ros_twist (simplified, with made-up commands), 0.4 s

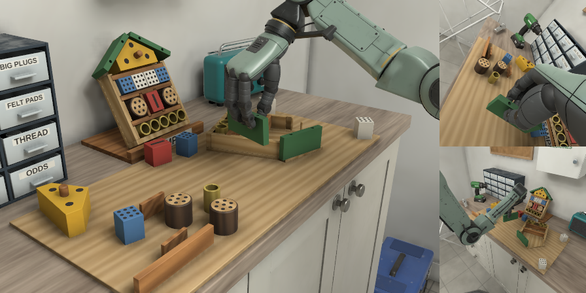R 528 96 149, 2 0 -100, 30 95 1, 9, tips 20 41 149, 31 68 150, 8 69 150, -13 51 67. Base. Camera 4 805 469, 60 -69 -40, -76 -65 0

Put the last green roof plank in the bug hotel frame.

twist: {linear: {x: 0.009, y: -0.220, z: 0.000}, angular: {x: 0.00, y: -0.01, z: -0.25}}
gripper: {position: 0.000}
thumb: {thumb_x: 0.000, thumb_y: 0.000, thumb_z: 0.000}
index: {index_x: 0.000, index_y: 0.000, index_z: 0.000}
middle: {middle_x: 0.000, middle_y: 0.000, middle_z: 0.000}
ring: {ring_x: 0.000, ring_y: 0.000, ring_z: 0.000}
cmd_vel: {linear: {x: 0.000, y: 0.000}, angular: {z: 0.000}}
